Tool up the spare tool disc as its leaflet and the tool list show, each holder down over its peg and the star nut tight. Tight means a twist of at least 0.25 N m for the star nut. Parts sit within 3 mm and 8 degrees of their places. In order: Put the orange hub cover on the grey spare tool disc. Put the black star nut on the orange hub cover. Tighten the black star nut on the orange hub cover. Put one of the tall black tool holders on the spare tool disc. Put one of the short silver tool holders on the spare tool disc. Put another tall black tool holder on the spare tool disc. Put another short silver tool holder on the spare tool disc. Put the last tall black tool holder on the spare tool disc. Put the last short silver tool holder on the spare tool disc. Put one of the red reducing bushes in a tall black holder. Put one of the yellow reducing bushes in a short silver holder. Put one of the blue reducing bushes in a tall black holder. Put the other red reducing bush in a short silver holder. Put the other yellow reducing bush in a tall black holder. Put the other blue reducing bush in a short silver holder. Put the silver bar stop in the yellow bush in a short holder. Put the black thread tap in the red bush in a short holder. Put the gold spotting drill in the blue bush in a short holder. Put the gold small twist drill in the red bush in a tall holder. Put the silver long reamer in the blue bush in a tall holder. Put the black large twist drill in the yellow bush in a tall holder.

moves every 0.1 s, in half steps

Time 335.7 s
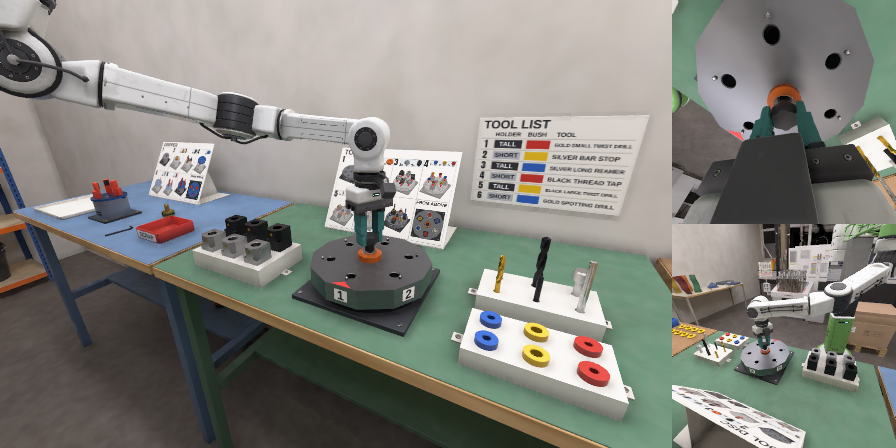C521 R516574413500600500588500548034e441503445

R500500500500552500500
R500500500500582500500
R500500500500600500500e503492500
R500500500500608500500
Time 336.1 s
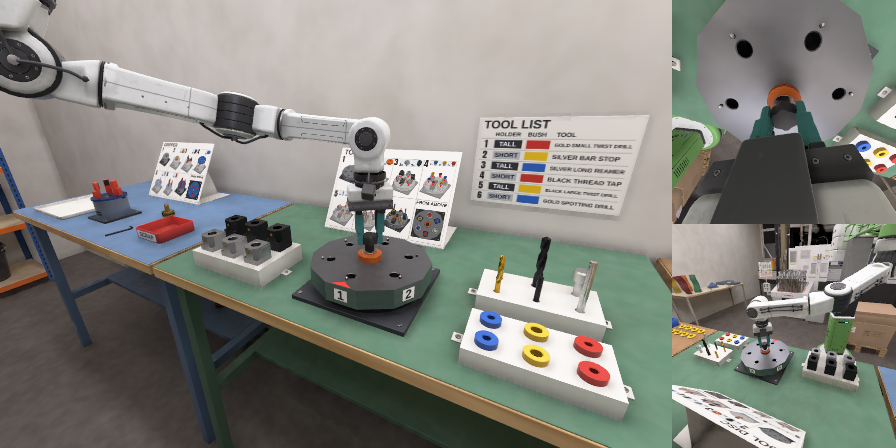C521 R516574413500600500600500496034e441502445

R499500498500612500500
R499500498500612500500
R499500498500610500500e501492502
R499500498500610500500
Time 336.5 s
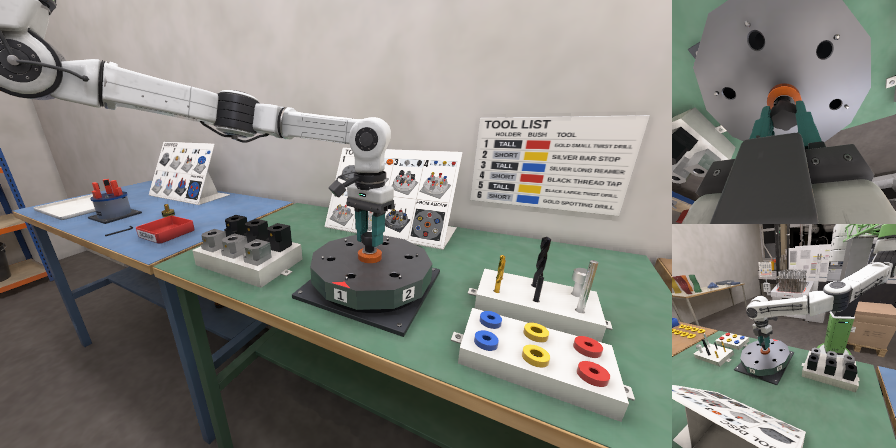C521 R517574413500600500564500423034e442501444

R499500498500612500500
R497500500500612500500e500496503
R497500500500612500500
R497500500500612500500
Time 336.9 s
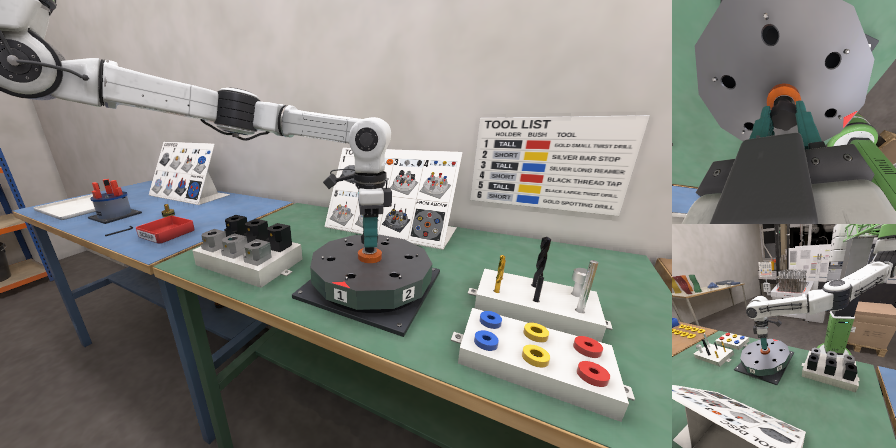C521 R517574413500600500486500401034e442500444

R498500501500612500500e500494503
R498500501498610501500
R498500501498610501500
R498500501498612501500
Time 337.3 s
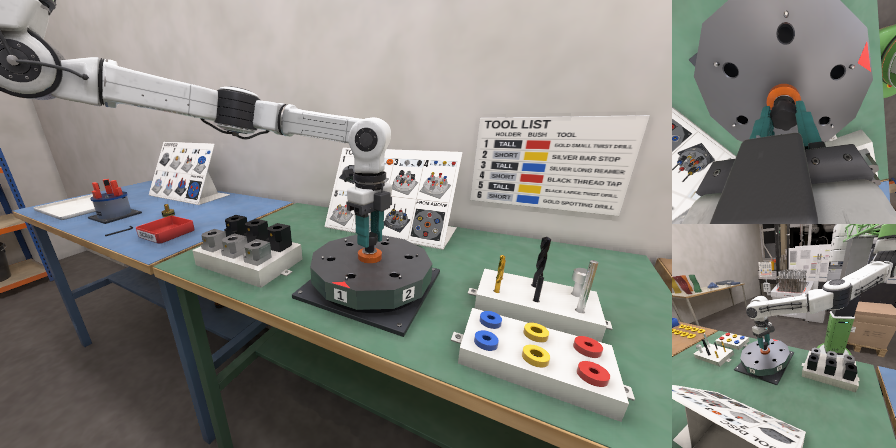C521 R517574412500600500417500444034e442500444

R498500501498612501500e501494502
R498500501498610501500
R500500503500610500500
R500500503500612500500e498498501
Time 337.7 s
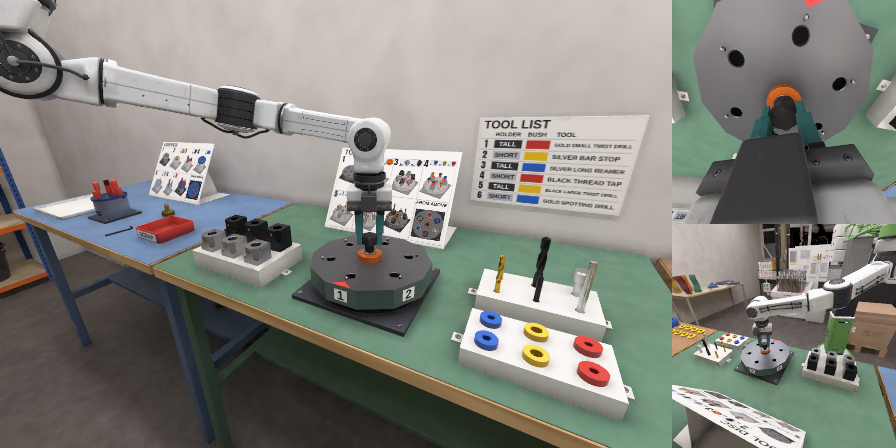C521 R516574412500600500403500524034e442499445

R500500503500612500500
R500500503500610500500
R501500502500610500500e503494500
R501500502500606500500
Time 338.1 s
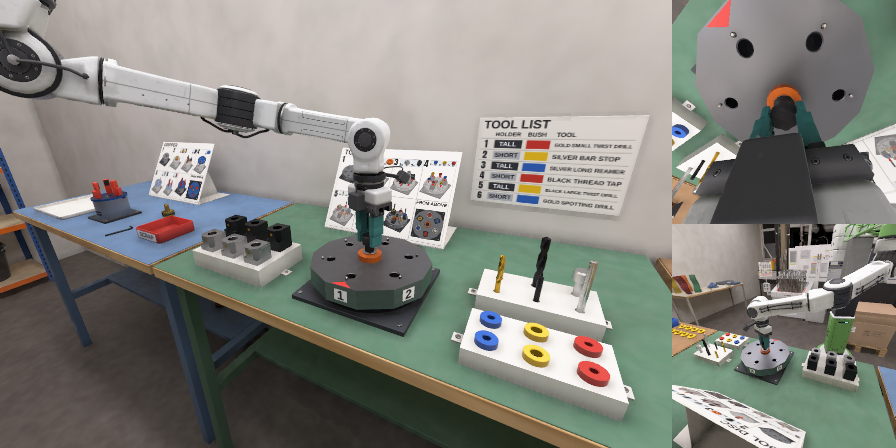C521 R516574413500600500452500588034e442498445

R501500502500596500500
R501500502500568500500
R501500502500532500500
hold
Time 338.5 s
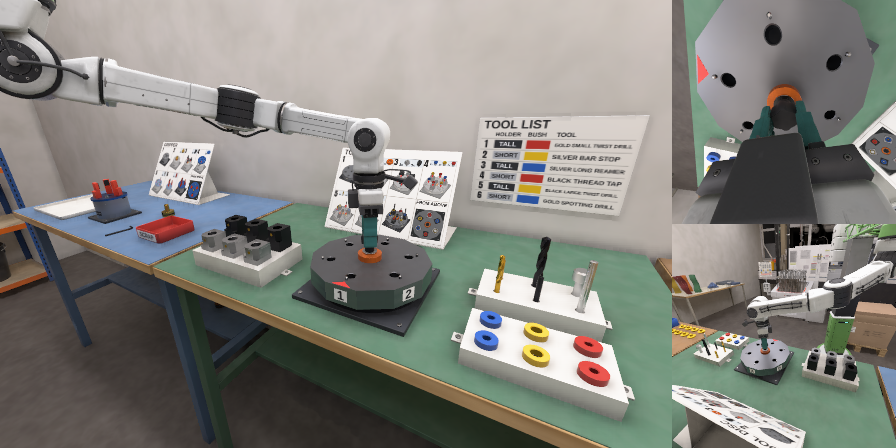C521 R516574413500600500501500600034e442498445

hold
R501500502500498500516
hold
hold
hold
